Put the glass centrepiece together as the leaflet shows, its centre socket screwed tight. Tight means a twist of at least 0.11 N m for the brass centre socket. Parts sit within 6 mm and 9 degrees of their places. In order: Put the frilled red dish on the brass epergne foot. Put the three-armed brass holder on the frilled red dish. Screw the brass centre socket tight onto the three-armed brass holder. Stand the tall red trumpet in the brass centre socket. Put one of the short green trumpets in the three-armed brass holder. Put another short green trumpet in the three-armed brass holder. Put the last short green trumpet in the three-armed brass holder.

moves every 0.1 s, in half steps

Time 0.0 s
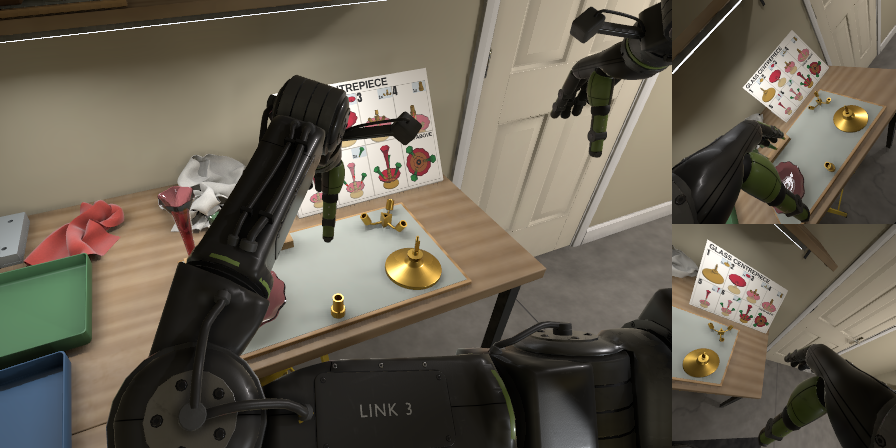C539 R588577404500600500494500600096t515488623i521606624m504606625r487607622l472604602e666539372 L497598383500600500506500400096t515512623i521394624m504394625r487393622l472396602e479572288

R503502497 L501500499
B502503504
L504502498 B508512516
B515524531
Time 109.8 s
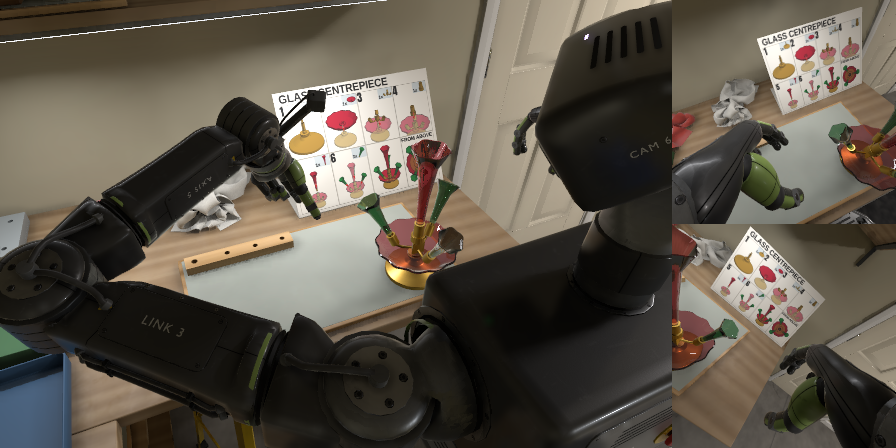C539 R596612443500600500452500588065t515506625i524587626m507587625r490540566l479539559e675586392 L487616409545589497537478410066t515494624i524413626m507412625r490460566l479461560e433582324

hold
hold
hold
L501502499
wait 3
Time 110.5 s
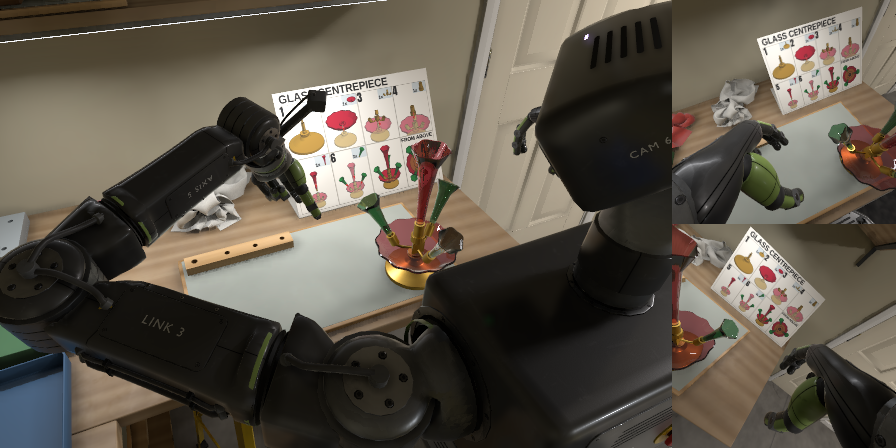C539 R596612443500600500452500588065t515506625i524587626m507587625r490540566l479539559e675586392 L487616409545589497537478410066t515494624i524413626m507412625r490460566l479461560e433582324

hold
hold
hold
hold
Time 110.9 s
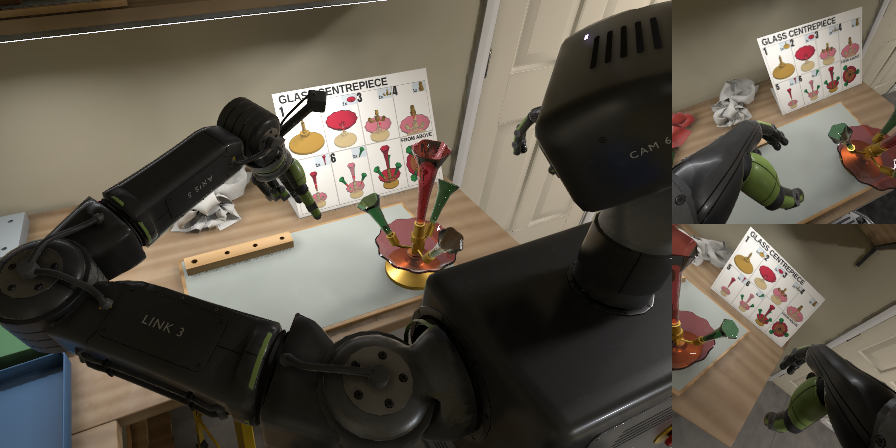C539 R596612443500600500452500588065t515506625i524587626m507587625r490540566l479539559e675586392 L487616409545589497537478410066t515494624i524413626m507412625r490460566l479461560e433582324

hold
hold
hold
hold
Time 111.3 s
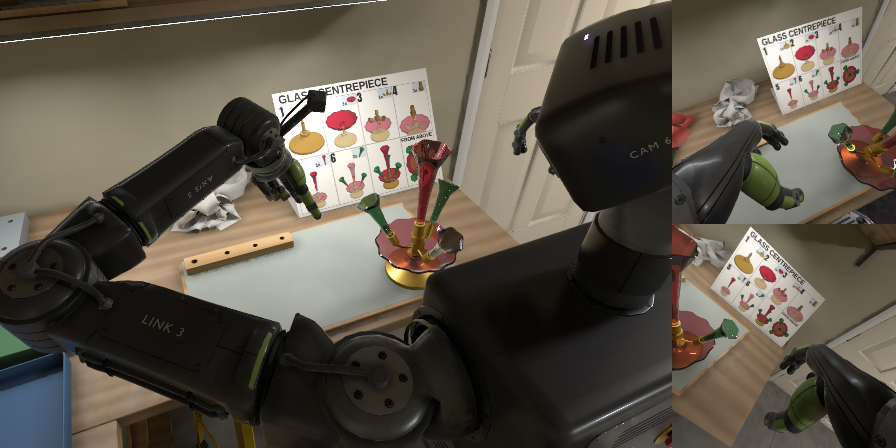C539 R596612443500600500452500588065t515506625i524587626m507587625r490540566l479539559e675586392 L487616409545589497537478410066t515494624i524413626m507412625r490460566l479461560e433582324

done
